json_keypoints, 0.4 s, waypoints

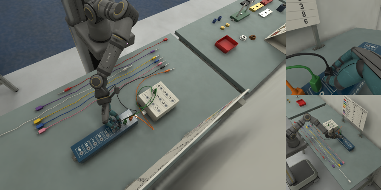R 610 -235 69, 69 35 -63, 45 -89 0, 5, tips 12 28 104, 13 52 105, 6 38 53. Base. Camera 804 -329 747, -33 36 -87, 62 78 10
{"arm": {"points": [527.3, -277.2, 145.0, 604.5, -224.0, 69.0, 615.7, -246.2, 69.0], "thumb": [11.5, 27.9, 103.9], "index": [12.8, 52.4, 105.5], "middle": [5.8, 38.2, 52.7]}, "base": [0.0, 0.0, 0.000]}

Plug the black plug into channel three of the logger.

{"arm": {"points": [526.4, -276.9, 143.9, 602.4, -221.4, 67.8, 616.1, -248.6, 67.8], "thumb": [10.5, 23.0, 104.0], "index": [12.7, 57.2, 105.6], "middle": [5.8, 38.3, 52.7]}, "base": [0.0, -0.2, 0.000]}
